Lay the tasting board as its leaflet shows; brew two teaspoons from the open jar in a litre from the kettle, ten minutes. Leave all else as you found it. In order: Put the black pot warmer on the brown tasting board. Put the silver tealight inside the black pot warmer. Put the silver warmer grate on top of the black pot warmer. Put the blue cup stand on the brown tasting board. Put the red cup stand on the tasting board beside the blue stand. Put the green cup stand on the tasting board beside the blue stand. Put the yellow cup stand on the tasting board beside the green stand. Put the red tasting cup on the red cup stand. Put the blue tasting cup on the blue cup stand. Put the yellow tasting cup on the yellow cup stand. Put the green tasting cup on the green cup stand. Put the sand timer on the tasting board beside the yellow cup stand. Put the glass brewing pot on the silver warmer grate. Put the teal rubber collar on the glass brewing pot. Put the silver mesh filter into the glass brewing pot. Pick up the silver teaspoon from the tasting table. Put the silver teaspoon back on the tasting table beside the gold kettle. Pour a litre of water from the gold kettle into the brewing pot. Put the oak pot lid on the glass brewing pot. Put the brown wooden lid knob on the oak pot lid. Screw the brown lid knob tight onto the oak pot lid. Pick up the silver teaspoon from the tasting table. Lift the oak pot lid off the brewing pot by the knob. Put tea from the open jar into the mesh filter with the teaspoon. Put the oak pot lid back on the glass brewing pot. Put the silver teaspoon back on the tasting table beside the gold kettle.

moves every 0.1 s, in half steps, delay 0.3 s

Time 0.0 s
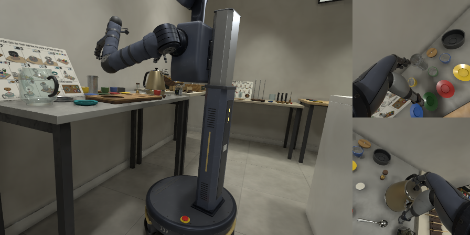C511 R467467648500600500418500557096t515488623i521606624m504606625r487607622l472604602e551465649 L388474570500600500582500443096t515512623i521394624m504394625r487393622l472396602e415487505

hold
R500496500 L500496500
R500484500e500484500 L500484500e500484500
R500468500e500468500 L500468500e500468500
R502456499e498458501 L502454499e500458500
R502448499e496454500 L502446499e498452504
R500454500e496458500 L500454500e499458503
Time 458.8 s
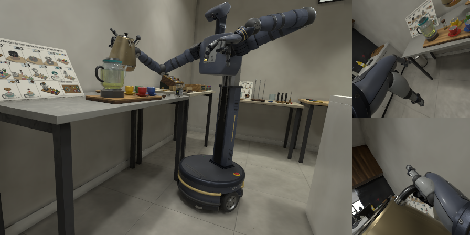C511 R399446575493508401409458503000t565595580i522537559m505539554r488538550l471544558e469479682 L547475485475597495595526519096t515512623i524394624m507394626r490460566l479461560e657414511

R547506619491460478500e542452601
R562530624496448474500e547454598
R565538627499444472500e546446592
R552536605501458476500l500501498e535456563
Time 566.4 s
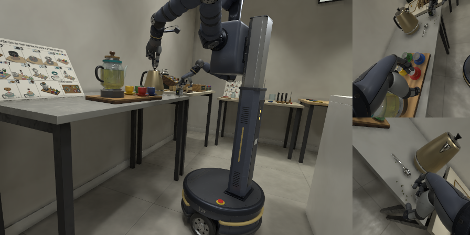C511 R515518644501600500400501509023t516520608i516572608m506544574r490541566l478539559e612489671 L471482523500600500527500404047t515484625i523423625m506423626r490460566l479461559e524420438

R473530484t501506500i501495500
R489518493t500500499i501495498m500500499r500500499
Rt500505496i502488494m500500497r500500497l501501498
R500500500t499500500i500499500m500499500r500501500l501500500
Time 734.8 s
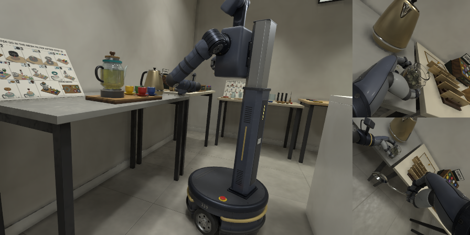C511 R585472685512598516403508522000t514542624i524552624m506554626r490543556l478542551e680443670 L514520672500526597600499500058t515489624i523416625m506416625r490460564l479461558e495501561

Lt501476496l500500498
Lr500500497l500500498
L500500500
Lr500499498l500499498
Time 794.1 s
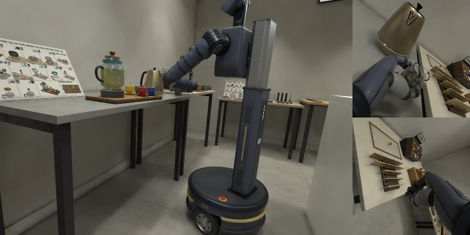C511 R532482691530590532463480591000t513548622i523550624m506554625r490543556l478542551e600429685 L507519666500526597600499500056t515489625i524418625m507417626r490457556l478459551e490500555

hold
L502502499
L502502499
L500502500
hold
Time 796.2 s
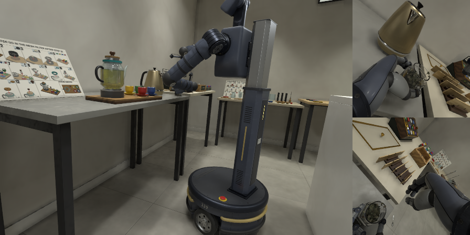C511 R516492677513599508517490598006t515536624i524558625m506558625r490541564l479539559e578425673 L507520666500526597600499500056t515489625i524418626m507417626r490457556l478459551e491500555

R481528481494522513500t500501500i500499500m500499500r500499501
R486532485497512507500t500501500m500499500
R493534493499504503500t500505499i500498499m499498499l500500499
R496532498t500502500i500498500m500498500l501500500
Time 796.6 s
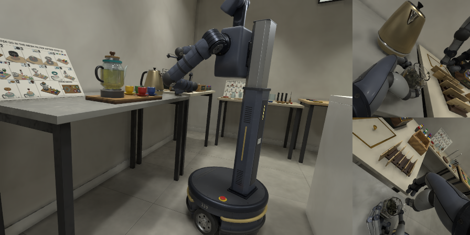C511 R510496671502600501539499592008t515535624i524558625m507559625r490541566l479539560e573431670 L507520666500526597600499500056t515489625i524418626m507417626r490457556l478459551e491500555

R499526498t500504499i500498500m500498500
R502516499t501509497i499496499m500496498r500500497l500500498
R502508499t500499500i500500501m500500501r499500500l499500500
Ri500501501m500501501r500500501l500500501
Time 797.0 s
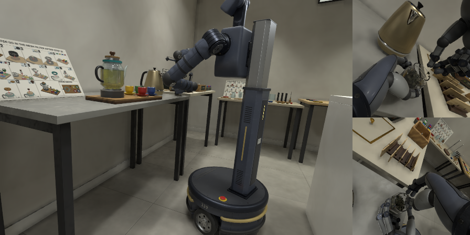C511 R508503670500600500542500591003t515538624i524557625m506557625r490540566l479539559e572435670 L507520666500526597600499500056t515489625i524418626m507417626r490457556l478459551e491500555

hold
hold
Rt500499501
hold
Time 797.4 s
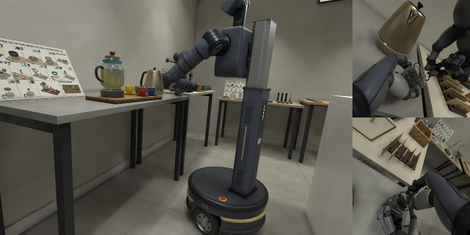C511 R508505669500600500542500591001t515540623i524556626m506556625r490540566l478539559e571436670 L507520666500526597600499500056t515489625i524418626m507417626r490457556l478459551e491500555

hold
R501502502
R502504503
R502506503
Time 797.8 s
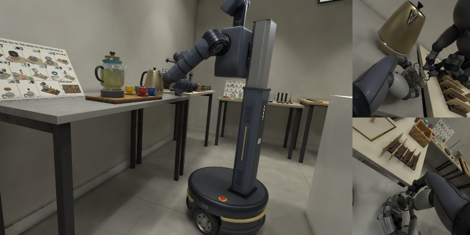C511 R508505669500600500542500591004t515537625i523556626m506556626r490540566l479539560e571436670 L507520666500526597600499500056t515489625i524418626m507417626r490457556l478459551e491500555

R501504502
R499502498
R498502494
R497500492
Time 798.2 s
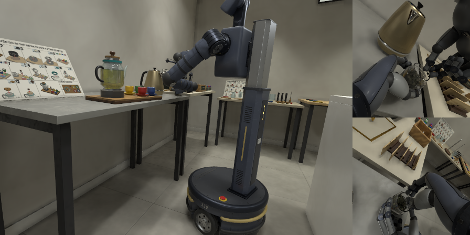C511 R509506670500600500542500591004t515537625i523556626m506556626r490540566l479539560e572437670 L507520666500526597600499500056t515489625i524418626m507417626r490457556l478459551e491500555

R497500492
R497502492
R496502490
hold
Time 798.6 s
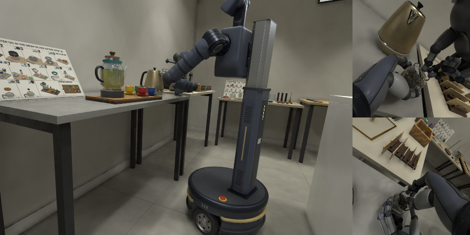C511 R508507669500600500542500591004t515537625i523556626m506556626r490540566l479539560e571437669 L507520666500526597600499500056t515489625i524418626m507417626r490457556l478459551e491500555

R498498497
R499488498e498488497
R500478500e501480497
R502466499
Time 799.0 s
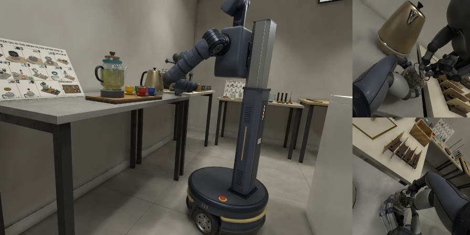C511 R507507668500600500542500591004t515537625i523556626m506556626r490540566l479539560e570437669 L507520666500526597600499500056t515489625i524418626m507417626r490457556l478459551e491500555

R503460501
R501472502
R500490500
hold
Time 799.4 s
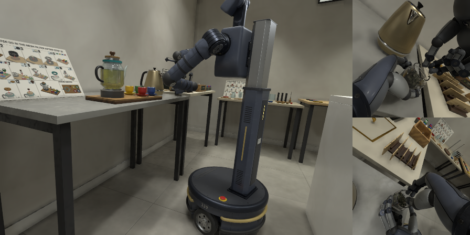C511 R507501667500600500542500591004t515537625i523556626m506556626r490540566l479539560e571433669 L507520666500526597600499500056t515489625i524418626m507417626r490457556l478459551e491500555

hold
R501506502502500503500
R503514505503500508500
R508526509506500513500
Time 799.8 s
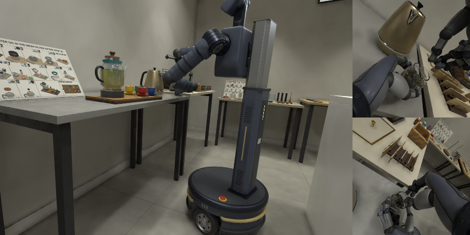C511 R507499668500600500542500591004t515537625i523556626m506556626r490540566l479539560e571432669 L507520666500526597600499500056t515489625i524418626m507417626r490457556l478459551e491500555

R510534512508502516500
R505528508506502513500
R500516504
R500510500
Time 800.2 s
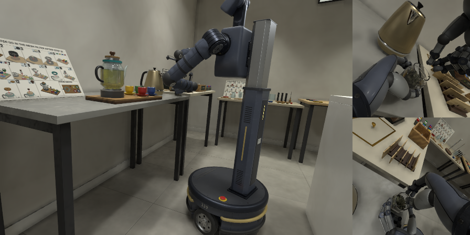C511 R508502669494600502542500591004t515537625i523556626m506556626r490540566l479539560e573433671 L507520666500526597600499500056t515489625i524418626m507417626r490457556l478459551e491500555

R500506500
R499502498
R498502497
R497502495
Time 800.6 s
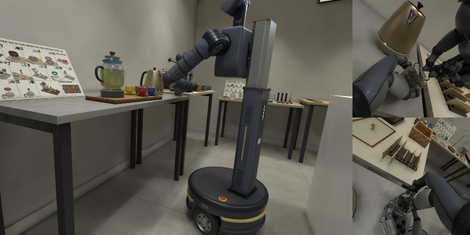C511 R508507670489599505543500591004t515537625i523556626m506556626r490540566l479539560e574436672 L507520666500526597600499500056t515489625i524418626m507417626r490457556l478459551e491500554

R496502493
R496502493
R496502493
R497500495
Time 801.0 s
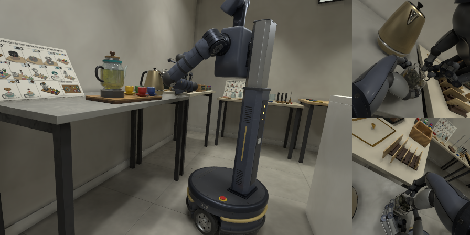C511 R508507670489599505543500591003t515537625i523556626m506556625r490540566l479539560e573436672 L507520666500526597600499500056t515489625i524418626m507417626r490457556l478459551e491500554

R499496498
R500484500
R500472500e503476498
R503460501e507472500
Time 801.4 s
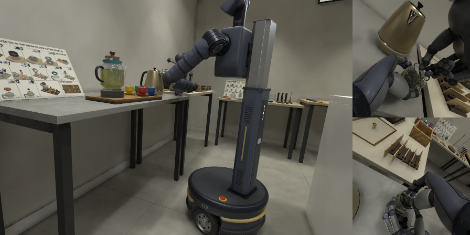C511 R507508668489599505543500590003t515537625i523556626m506556625r490540566l479539560e572437671 L507520666500526597600499500056t515489625i524418626m507417626r490457556l478459551e491500555

R503456501e507474500
R501472502e504484500
Re503496501
hold
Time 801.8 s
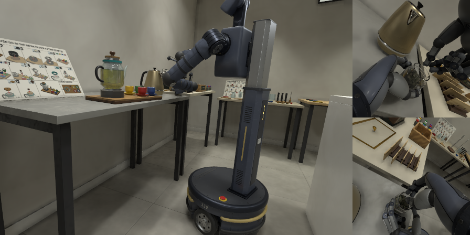C511 R507501669489599505543500590003t515537625i523556626m506556625r490540566l479539560e574431671 L507520666500526597600499500056t515489625i524418626m507417626r490457556l478459551e491500554

hold
R514492503502500499500 L501500497t501481498i499510499m499510498
R530484510502502499500t500499500i500501500m500501500 Lt500493500i500503500m500504500
R553474521503506501500 Lt500501500i500499500m500499500
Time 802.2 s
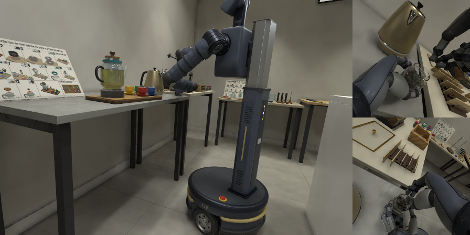C511 R507499669489599505543500591003t515537625i523556626m506556625r490540566l479539560e574431671 L507520666500526597600499500056t515489625i524418626m507417626r490457556l478459551e491500555

R573466530504508500500e559464529
R588466534506508498500e569454527 Lt500501500i500498500m500498500
R595472535505510497500t500499500i500501500m500501500e572448521 L501500497t500502500i500497500m500497500
R597484534505510497500e574458520 L500498486t500508500i500492500m500492500r500501502l500501501
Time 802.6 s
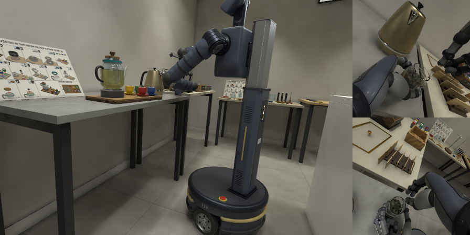C511 R513495671489599507544499590005t515537625i523557626m506557625r490540566l479539560e579429674 L507520666500526597600499500059t515490625i524417626m507417626r490457556l478459551e491500554

R598494533507510496500m500501500e576478523 L500496467t500514500i500486500m500486500r500500504l501503503
R600506531507510496500e577496525 L500494436i500489500m500489500r500501504l501502505e477496453
R599516530505510497500t500499500i500501500m500501500e579506524 L497490412t500506499m500494499e469494432
R598524528505510497500e577512520 L487484400r500503504e467488417
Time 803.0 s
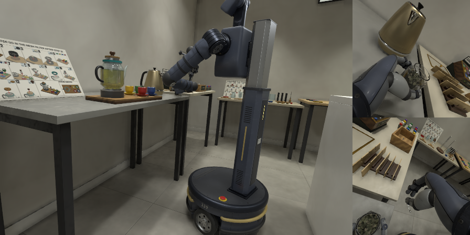C511 R536489680491599512551494586007t515536625i523558626m506558625r490540566l479539560e600418681 L507520664500526597600499500071t515496625i524410626m507410626r490458557l478459551e489500551

R597530526505510497500i500501500m500501500e574518517 L477478399r500502504l500500502e466478408
R594532526506510498500e575520514 L460470407r500501505e464464405
R595534527506508498500t500499500i500501500m500501500e577524510 L445462416r500500502l500500502e463450403
R595536527505508497500e580528507 L437458422r500500502e467440403
